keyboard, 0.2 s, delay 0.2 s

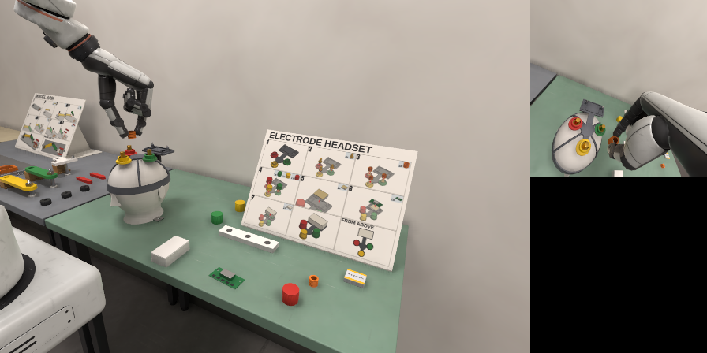R -337 167 747, 2 100 0, 73 -1 68, 5, tips 22 46 177, 23 82 178, 9 64 89, -14 61 80, -31 59 72. Base. Camera 1210, 1 36 93, 100 -4 0

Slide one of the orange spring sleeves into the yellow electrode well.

> a7 f16 w4 x5
